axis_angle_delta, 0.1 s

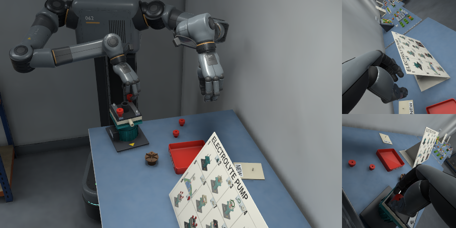R 374 124 183, -1 0 -100, 78 62 -1, 16, tips 17 28 123, 25 59 124, 6 64 124, -14 43 57. L 655 398 367, -1 0 -100, -94 -34 1, 24, tips 17 -26 124, 25 -67 124, 6 -67 124, -13 -41 66. Base. Camera 1760 263 1066, -82 2 -58, 0 100 2

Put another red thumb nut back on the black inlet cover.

right position: 0.1 -0.2 0.1; rotation: -0.01 0.01 1.00 1.0; gripper: 1.8; thumb: 0.0 -0.2 0.0; index: 0.0 0.1 0.0; middle: 0.0 0.1 0.0; ring: 0.0 0.0 0.0
left position: 0.0 -0.1 0.0; thumb: 0.0 0.0 0.0; index: 0.0 0.0 0.0; ring: 0.0 0.0 -0.1
base: 0.0 0.0 0.0
